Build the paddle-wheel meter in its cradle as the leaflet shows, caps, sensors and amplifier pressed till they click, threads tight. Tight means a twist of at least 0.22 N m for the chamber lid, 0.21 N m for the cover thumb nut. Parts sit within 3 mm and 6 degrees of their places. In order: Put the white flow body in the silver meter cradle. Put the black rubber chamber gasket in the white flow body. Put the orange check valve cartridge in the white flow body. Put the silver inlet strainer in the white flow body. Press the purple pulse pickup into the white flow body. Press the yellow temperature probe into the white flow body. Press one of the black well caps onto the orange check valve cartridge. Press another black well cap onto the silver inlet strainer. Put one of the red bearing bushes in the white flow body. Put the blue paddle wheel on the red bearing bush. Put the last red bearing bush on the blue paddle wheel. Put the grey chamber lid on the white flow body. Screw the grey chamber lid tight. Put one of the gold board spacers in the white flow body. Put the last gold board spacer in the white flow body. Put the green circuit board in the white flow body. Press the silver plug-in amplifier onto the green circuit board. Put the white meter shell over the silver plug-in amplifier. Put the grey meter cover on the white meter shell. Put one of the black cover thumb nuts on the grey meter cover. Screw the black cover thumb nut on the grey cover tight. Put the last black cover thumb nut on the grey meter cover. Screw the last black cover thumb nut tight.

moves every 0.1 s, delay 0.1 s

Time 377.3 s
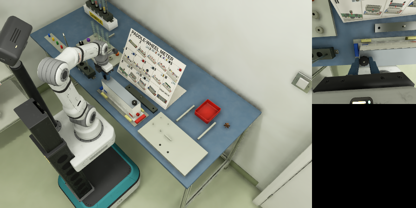C556 R430811508500600500564500423028e402708432

R500499500500556500500
R499499500500557500500
R499499500501557500500
R499499501501557500500
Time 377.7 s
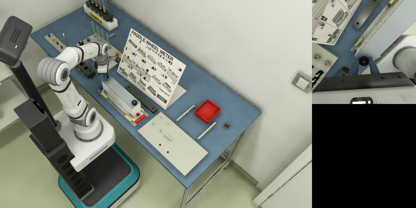C556 R430811508500600499489499401028e402708432

R499499501501556500500
R500499501501556500500
R500499501501557500500
R500499501501557500500
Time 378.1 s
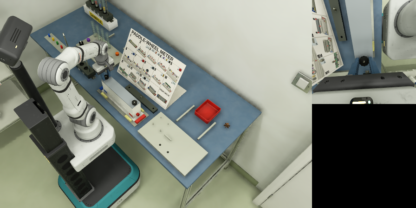C556 R430811508500600499421499439028e402708432

R500499501501557500500
R500499501501556500500
R500499501501556500500
R500499501501557500500
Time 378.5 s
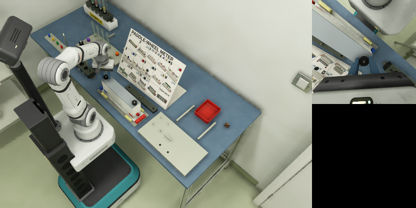C556 R430811508499600499401499516028e402708432

R500499501501557500500
R501499501501557500500
R501499501500556500500
R501499501500556500500
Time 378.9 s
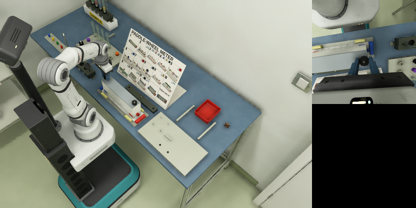C556 R430811508499600500443500582028e402708432

R501499501500557499500
R501499500501557499500
R501499500501557499500
R501499500500556500500
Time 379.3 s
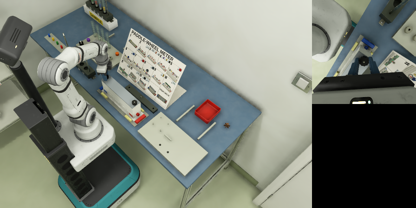C556 R430811508500600500520500598028e402708432

R501499500500556500500
R501499500501557500500
R501499500501557500500
R501499500500553500500
